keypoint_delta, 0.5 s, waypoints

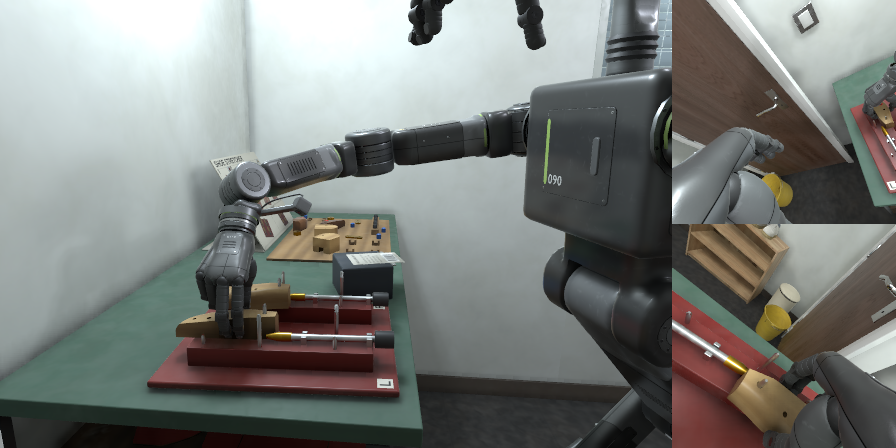R -151 298 635, -1 100 1, -9 1 -100, 37, tips 15 19 124, 24 71 125, 7 72 126, -10 43 56, -22 41 51. L 131 -83 430, 0 100 0, 97 0 25, 96, tips 15 12 123, 21 -106 124, 4 -106 125, -13 -107 122, -28 -104 102. Base. Camera 361, 0 22 98, 100 0 0

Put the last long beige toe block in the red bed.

R500500500501501514499501486t500492500i500510500m500509500r500499502l500499502 L500500500500500499499500502 B500500500
